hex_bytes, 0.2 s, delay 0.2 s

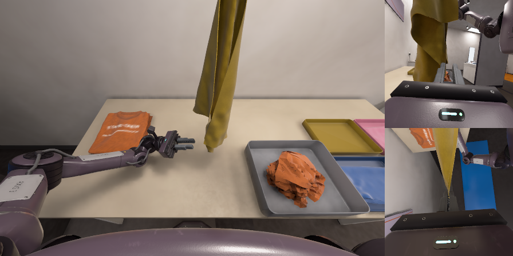R 81 -24 338, -87 50 1, -1 0 -100, 2. L -6 458 299, 92 -34 -21, -23 -1 -97, 17. Base. Head 0 50. Camera 697, 0 77 64, 100 0 0

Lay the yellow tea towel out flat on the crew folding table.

800800800800800800FFF7FF80B87A800800800D7A800800800800800
